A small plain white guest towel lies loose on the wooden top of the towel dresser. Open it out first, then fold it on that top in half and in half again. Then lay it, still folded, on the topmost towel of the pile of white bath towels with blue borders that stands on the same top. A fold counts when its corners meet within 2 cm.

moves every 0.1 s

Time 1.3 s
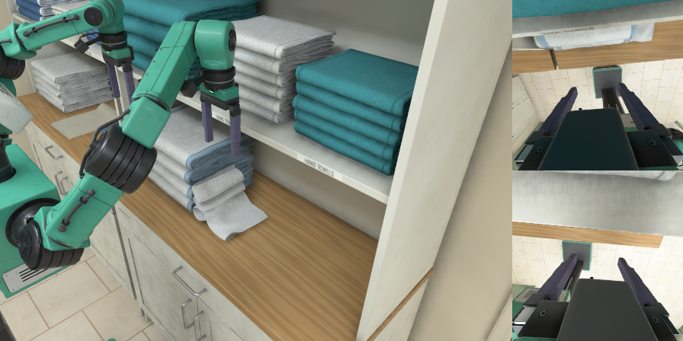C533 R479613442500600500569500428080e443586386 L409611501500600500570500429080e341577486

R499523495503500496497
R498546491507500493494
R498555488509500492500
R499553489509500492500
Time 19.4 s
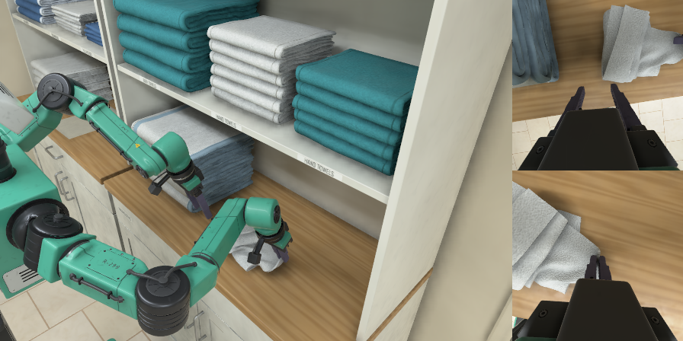C533 R518697440525591532579500439004e458640361 L462679467524595518564498423050e380596478

R499498499
hold
R499499500
hold
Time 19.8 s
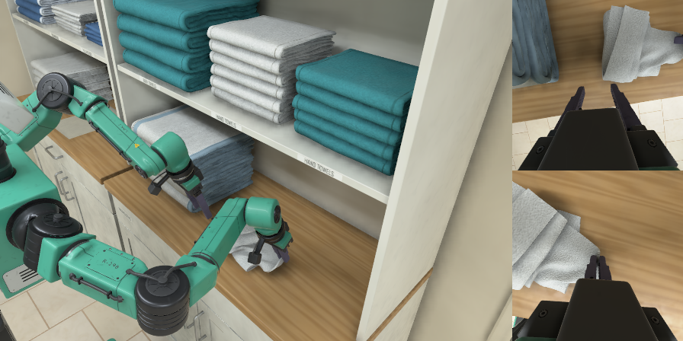C533 R518696440525591532579500439004e458640361 L462678467525595518564498423050e379596478

hold
L498498500
hold
hold
hold
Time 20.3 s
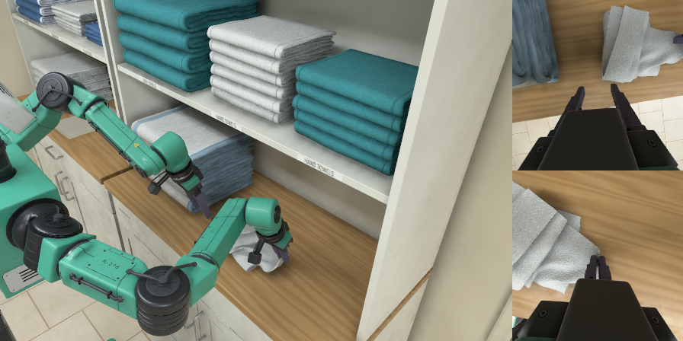C533 R518696440525591532579500439004e458640361 L461678467525595518564498423050e379595478

L504504500493501495500
L509508500487502489497
L511509501484502487500
L512508501484503487500
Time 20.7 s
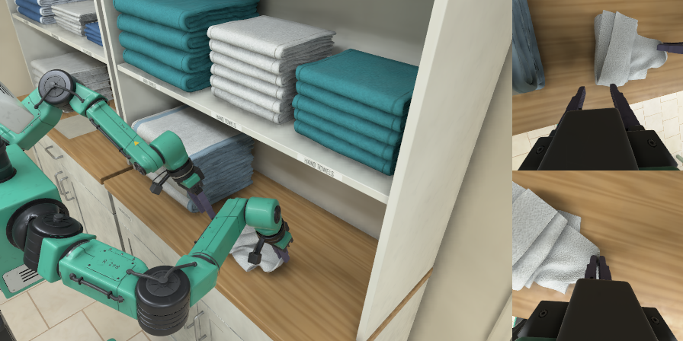C533 R518696440525591532579500439004e459640361 L466681467539592501560475424047e377596485

L511509500486503489500
L511510498488502491500
L511512497490502492500
L511512498492501494500
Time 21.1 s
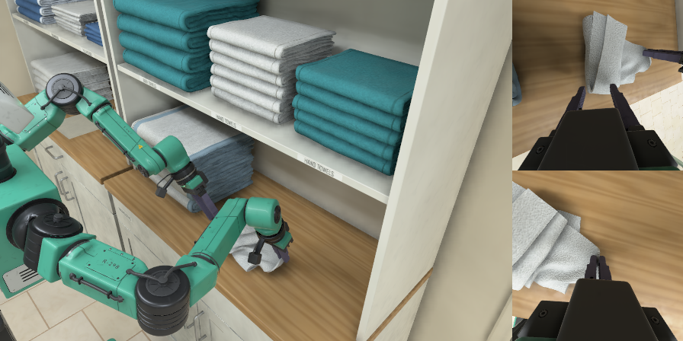C533 R518696440525591532579500439004e458640361 L471687467549586484553456428047e376602493

L509514498496501496500
L508514497499500498487
L505508496
L502501498500500500476
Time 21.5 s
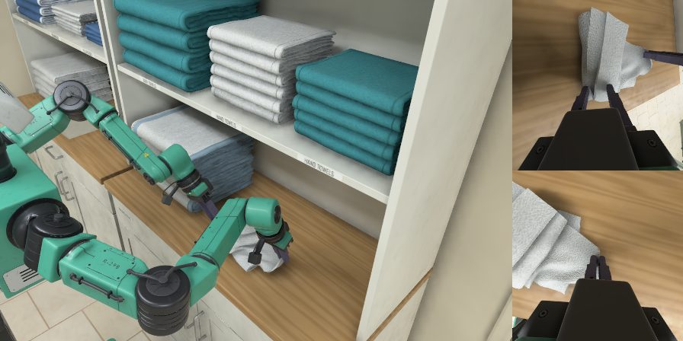C533 R518696440525591532579500439004e458640361 L475691465551584482552453429023e379606492

L499497499
L498497500500500500490
L499497499500500500490
L500497499500500500493
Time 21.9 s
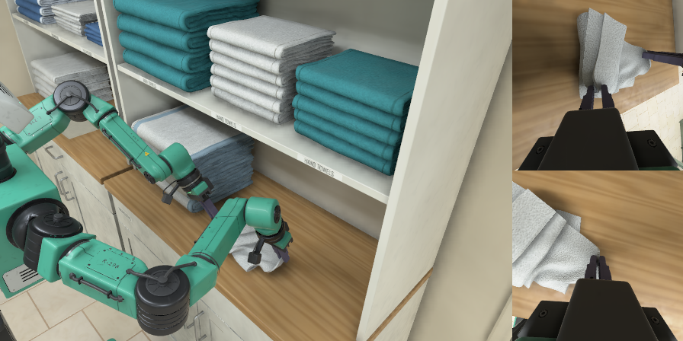C533 R518696440525591532579500439004e458640361 L475690465551584482552453429005e379607493

L500497499500500499493
L499497499
hold
hold
hold
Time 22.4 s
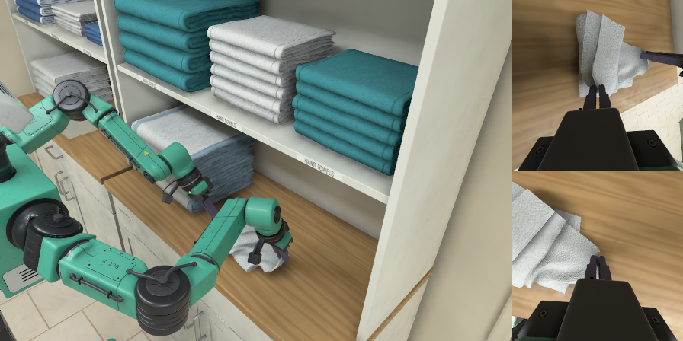C533 R518696440525591532579500439004e458640361 L475690465551584482552453429005e379606492

R508492491500501500500 L491487499504500503500
R518486483499502500500 L483476499508501507500
R524485477498503500500 L479479499510501508500
R527489476498503499500 L478489500510501508500
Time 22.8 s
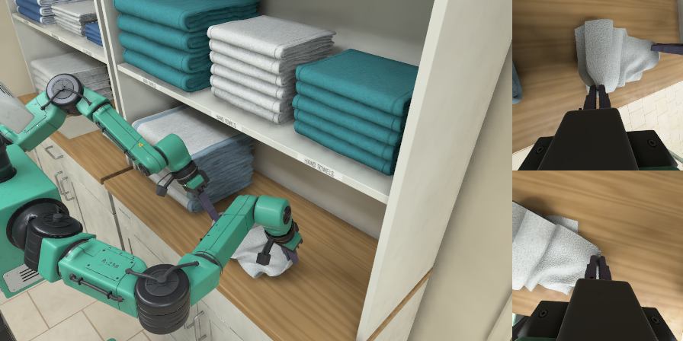C533 R525692434525592530577499437004e459639361 L470683465545589490554464424005e376601491

R529494474499503499500e503496505 L479498501510501509500e501489487
R528498474499504500500 L479505501510501509500e503492486
R527500476498504499500 L480511500510502508500
R523503478498503499500 L482515500509502507500
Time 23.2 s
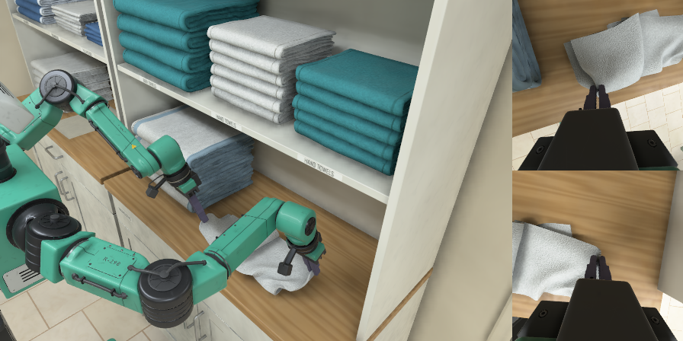C533 R537692423527592527574498433004e460639364 L461685465534594502556482419004e377597486

R520505481 L484518500508501506500
R517507484499502499500 L486521500507500505500
R515508486499502499500 L488523500506500505500
R513507487499502499500 L489522500504501504518e510513500
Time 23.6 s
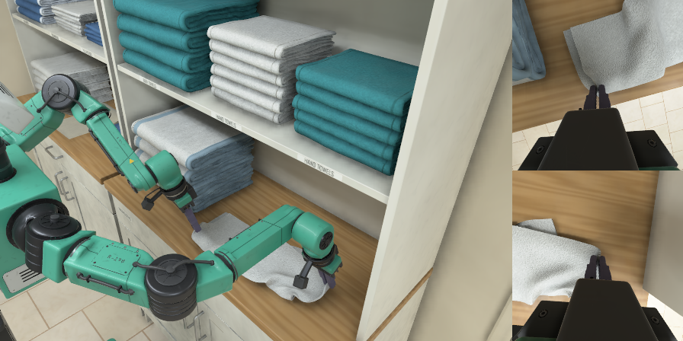C533 R545695416528593525572497431004e461640368 L456694465526596512556495418004e380599482

R507504493 L492511500503501502500e505510504
R501501498499501499500 L495500501501500501532
L497494501
L499491502500500500521
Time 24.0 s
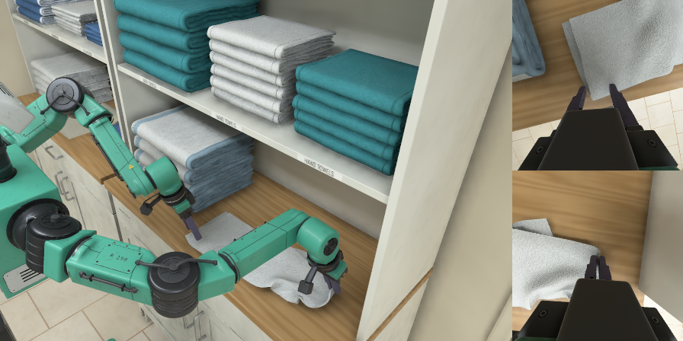C533 R548697414528593524572496430004e462640369 L454696465524596514556498417045e381600483

L507484505500501499500
L516478509501502499508
L524482513502505497500
L529489515503509494500
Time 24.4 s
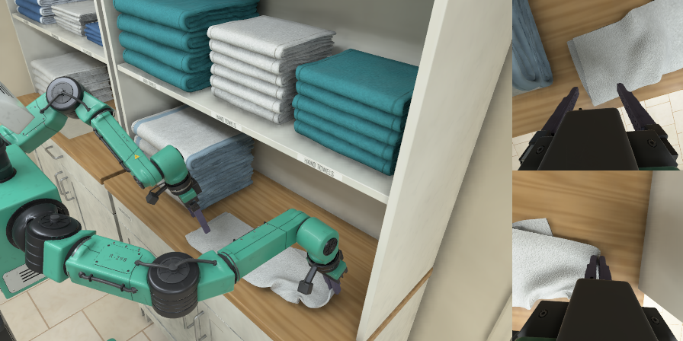C533 R548697414529593524572496430004e462640369 L461689469526595514553498415074e381601484

L531494516504512492500e507510500
L532497516505513492500
L534500515505514491500e508521506
L533503515505514491500e507525509
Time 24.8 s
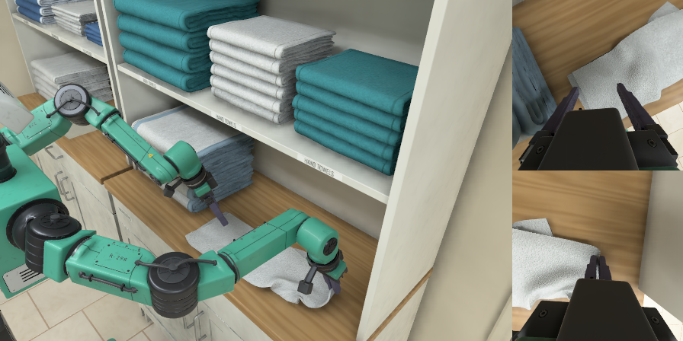C533 R548697414529593524572496430004e462640369 L475688475539591514536499407074e383607486

L520502511503509493500
L507500504
L500498500501501498500
hold
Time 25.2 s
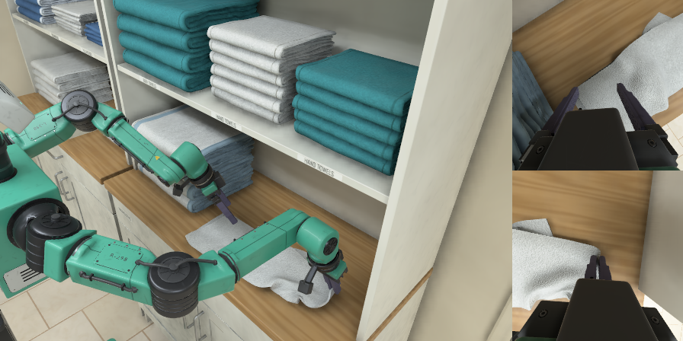C533 R548697414529593524572496430004e462640369 L480689478545588513528500404074e384611487

hold
hold
hold
hold
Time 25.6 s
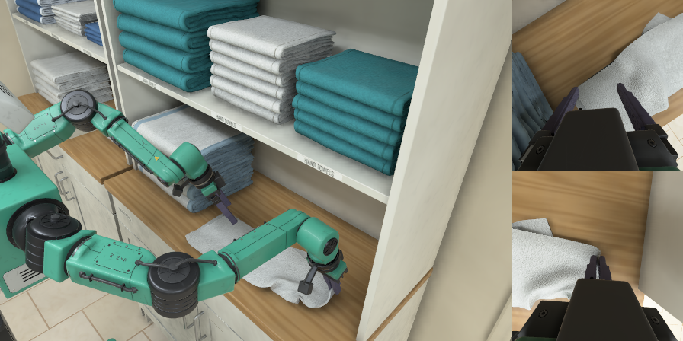C533 R548697414529593524572496430004e462640369 L481689478545588513528500404074e384611487

hold
L498510502500500501500
L499521505499500502497e506522505
L499523505499500502500e506524505
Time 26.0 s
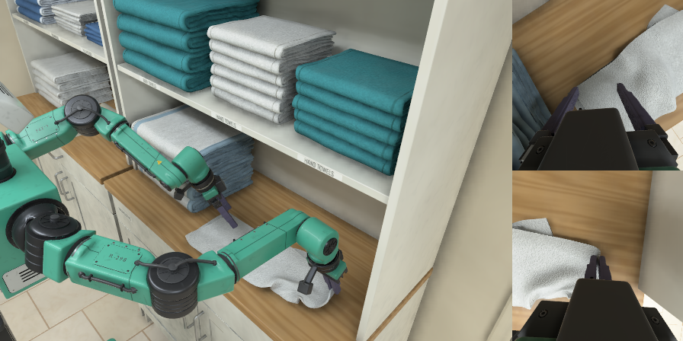C533 R548696414529593524572496430004e462640369 L481695479543589512528500404074e385615488

L499520505499500502500
L498516503
L498512501500500500489
L498506498
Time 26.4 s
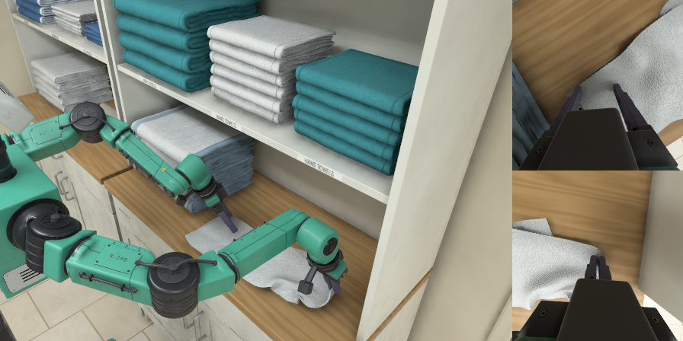C533 R548697414529593524572496430004e462640369 L481701480542590512528500404060e387620489

L499502497500500500490
R499499500 L500501495500500500490e502507499
L500501495500500500490e501509501
L500502496500500500490
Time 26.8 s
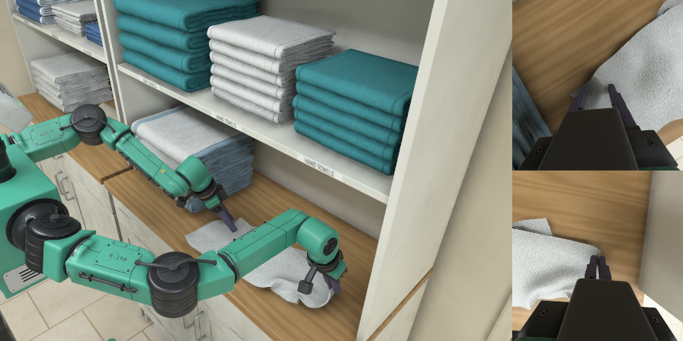C533 R548697414529593524572496430004e462640369 L481701479542590513528500404040e387622489

L500501496500500500490
L500501495500500500490
L500501495499500500490
L500501495499500500490
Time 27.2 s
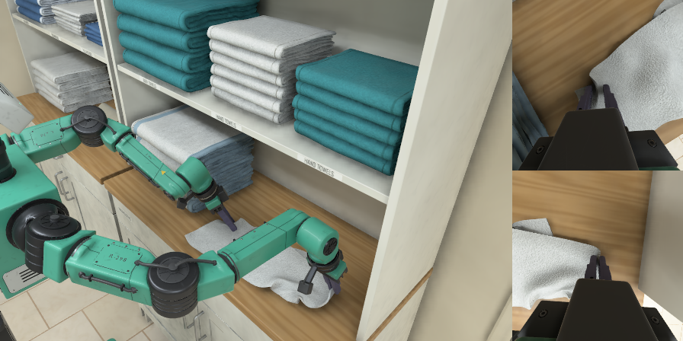C533 R548696414529593524572496430004e462640369 L482701477542590512528500404020e387623488

L499501496500500500490
L499501495500500500490
L499501496500500500494
L499501497499500500495
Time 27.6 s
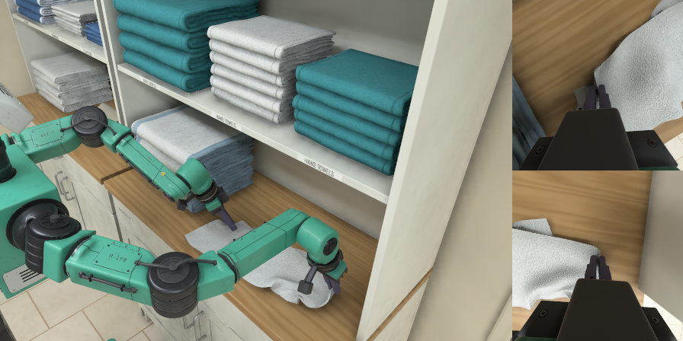C533 R548696414529593524572496430004e462640369 L482701476542590513528500404005e388623487

hold
hold
hold
L499501498500500500490
hold
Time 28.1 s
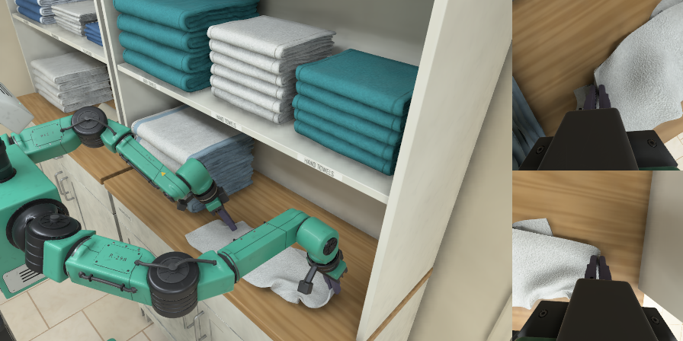C533 R548696414529593524572496430004e462640369 L482701476542590513528500404005e388623487

hold
hold
R497490498 L497490497500501502500
R495480495499500501500 L495477495500500504500
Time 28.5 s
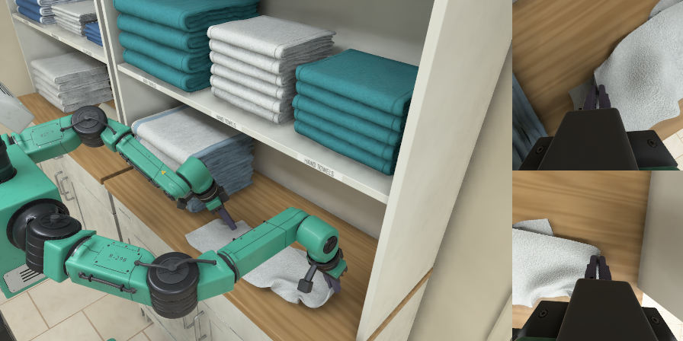C533 R547694414528593524572496430004e462640369 L482698475541590513528501404005e388622487

R492474491499500502500 L492468493500500506500
R489472488498500502500 L489465490500500506500
R487470486497499503500 L487464488500500506500
R486469484497499503500 L486463487500499507500e500483488
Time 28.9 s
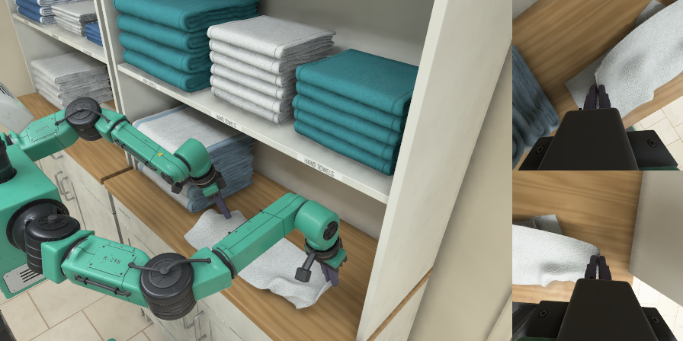C533 R543682409525595521572496431004e461637365 L478684471533594513528504404004e387616485

R484467483497499504500 L485462485500499508500
R484468482497499504500 L484463484500500508500
R489479488 L488477489500500505500
L494491496
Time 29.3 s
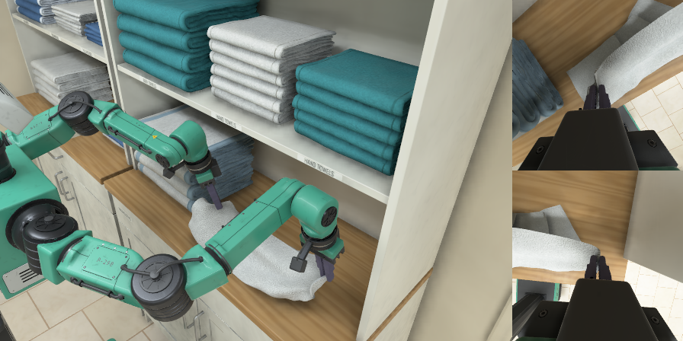C533 R538672402521596518573497432004e460633362 L473672465525596513528506404004e387610481

hold
hold
R498499500499500500500
hold
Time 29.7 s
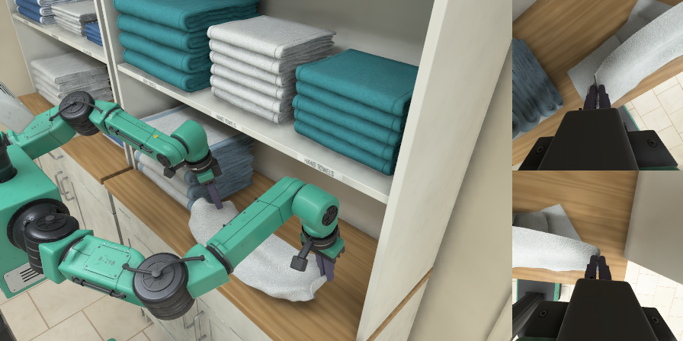C533 R539672403521596518573497432004e460633362 L473672465524596513529506404004e387610481

R498498500
hold
L498499501
hold
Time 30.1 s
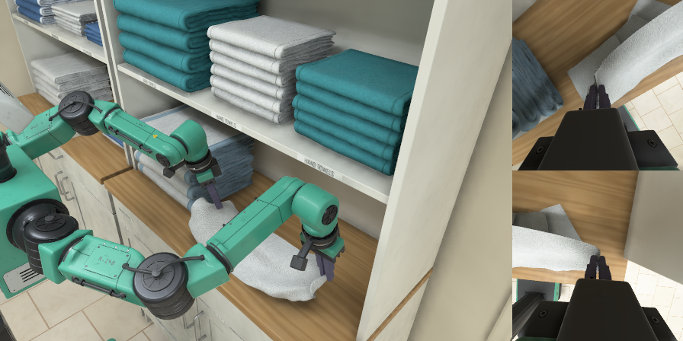C533 R539672403521596517573496432004e460633363 L473672466524596513529506404004e387610481

hold
hold
R487479489502500498500 L487479489499500502500
R477460479504500496500 L476460478498500504500
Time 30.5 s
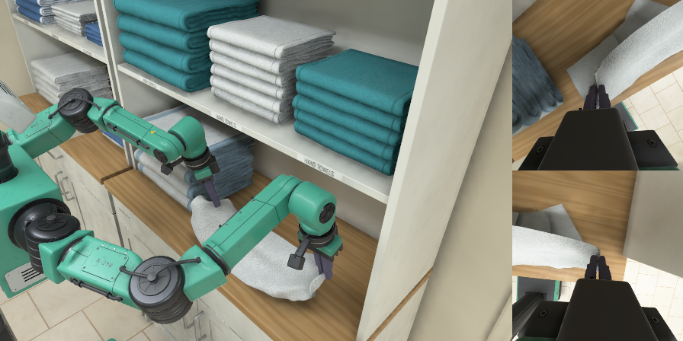C533 R536667400523595519573496432004e458633360 L471667463523597512529505404004e386608481

R471450473505500494500 L468451473497500504500e489475495
R471449474505500494500 L468451473497500504500e489477492
R473450477505500493500 L471451476497500503500e490479491
R475451478505500492500 L474451478e490481490
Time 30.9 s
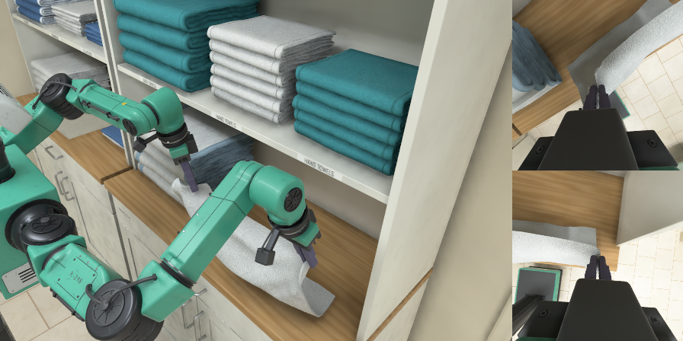C533 R525646390533591526572493431004e449630346 L459646452520598508528503404005e380598479

R476450479505500491500 L475450478498500501500e490481489
R476450478506500490500 L475450477498500500500e489482488
R474456477504501490500e484503487 L474457477497501499500e489484490
R474466477502501491500 L474467477497501500500e490488493
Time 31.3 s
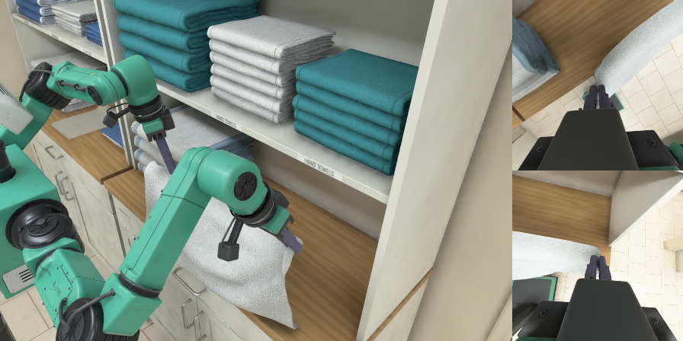C533 R515627380546583531570487430004e441630338 L449627442521598506528500404005e375590475

R478482481499501494500 L478483481496500501500e493493497
R484499486497501498500 L483500486496500503500e497497502
R491518492495500503500 L490519492497501504500e502504506
R497533498494500507500 L497534498498501505500e506509509
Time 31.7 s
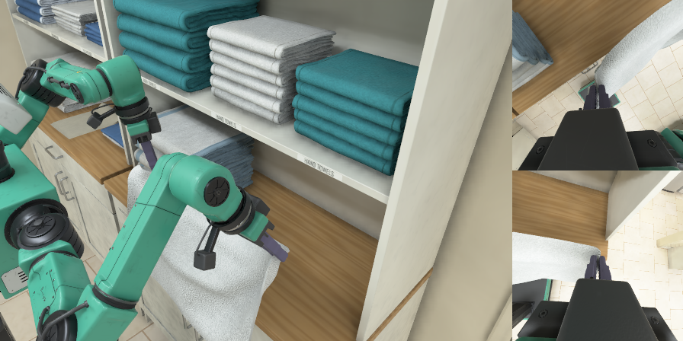C533 R510630375547584527569483430004e435631334 L443630437516599502527497404005e373588476

R505543506495500510500 L506544507499500504500e509514510
R512547514496500510500 L513547514501500502500e511516510
R518547520497500509500 L519547520502500499500e511516508
R523543524499499506500 L523544524504500497500
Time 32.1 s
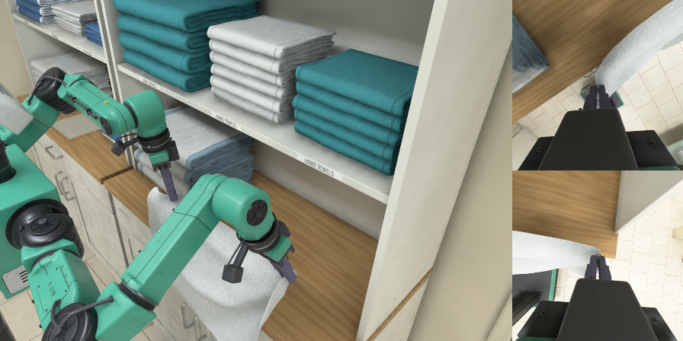C533 R516650381535591522571490431004e437631335 L450650443514599504528500404005e377594480

R527539527500499503500 L527540528505501494500
R530536530501500501500 L530536530506501491500
R533533533502500498500 L533533533507501489500
R535530535503500496500 L535531535507501488500e507513504
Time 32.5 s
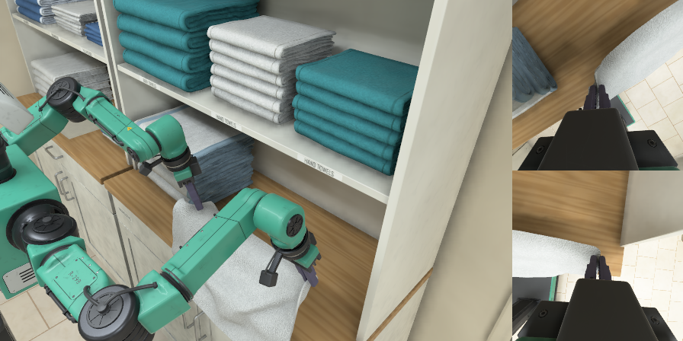C533 R530666394533591524572492431004e446631343 L464666456525596512527505404004e381602483

R536528536504501494500 L536529536508502486500e506512504
R537527537505501491500 L537526537508502485500e507514503
R538525538506501488500 L537525537509501485500
R539522539506501486500 L538523538509501484500
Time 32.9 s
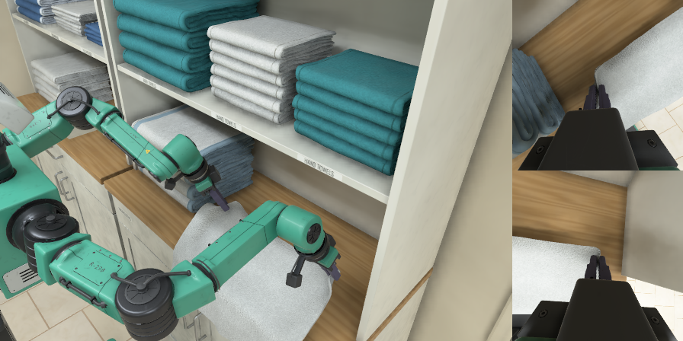C533 R546679410543585530571489430004e455634353 L480678472543587522527511404004e384608484

R539520538507501485500 L538520537509501484500
R538517538508501483500 L537517536509502484500e510534506
R537515536508501483500 L536514535509502485500e507544509
R535513535508501483500 L534514535509501485500e508550504
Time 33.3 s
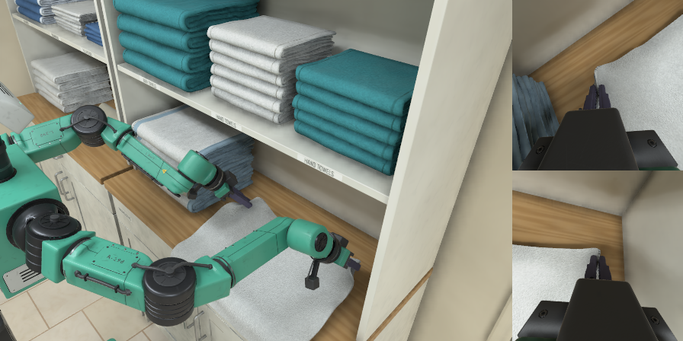C533 R563687426560571537567481428004e460639365 L495686487560574530528516405004e388622487

R533512533507501483500e509516536 L532513534508500485500e507547497
R529510529507501484500 L528511529507500487500e506542488
R518503518 L517505518505501492500
R506499506502501495500
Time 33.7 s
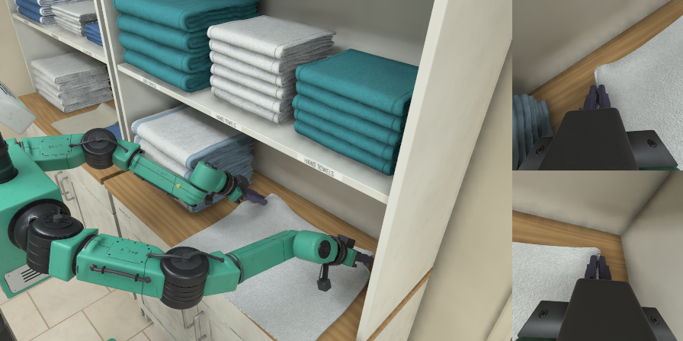C533 R573692436571557542563476426004e463646378 L506691497570563535529520406004e390638484

hold
hold
hold
hold
